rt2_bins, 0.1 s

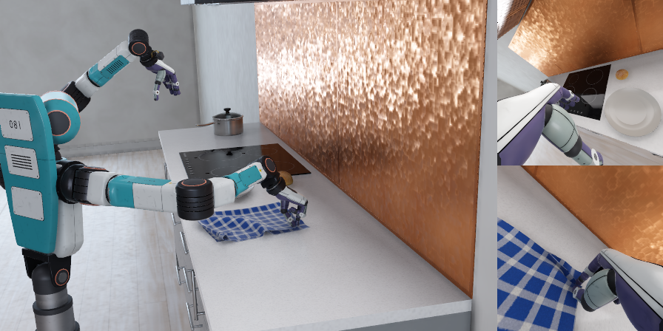R 502 -604 932, 0 0 -100, 73 -68 0, 0, tips 15 41 120, 17 55 121, 7 33 70, -7 29 64, -17 31 57. L 561 -54 1314, 0 0 -100, -100 0 0, 93, tips 15 10 122, 21 -103 119, 4 -105 123, -13 -106 119, -28 -102 98. Camera -1073 -1524 1615, 80 55 -26, 56 -83 -5

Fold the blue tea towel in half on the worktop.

0 130 130 136 128 128 128 255 128 128 128 128 128 128 128 128 128 128 128 128 128 128 128 128 128 128 128 128 128 0 128 128 128 128 128 128 128 128 128 128 128 128 128 128 128
